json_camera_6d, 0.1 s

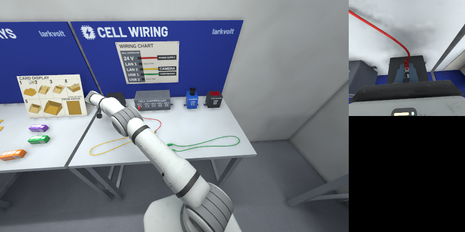R -464 -55 930, -4 20 98, -100 5 -5, 10. Base. Head -16 43. Camera 654, 0 -73 -68
{"arm": {"position": [-0.464, -0.055, 0.930], "rotation": [0.061, 0.979, -0.195, -0.997, 0.051, -0.054], "gripper": 0.010}, "base": [0.000, 0.000, 0.000], "head": [-0.287, 0.746]}

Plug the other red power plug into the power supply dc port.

{"arm": {"position": [-0.464, -0.059, 0.933], "rotation": [0.060, 0.979, -0.193, -0.997, 0.051, -0.054], "gripper": 0.000}, "base": [0.000, 0.000, 0.000], "head": [-0.285, 0.746]}
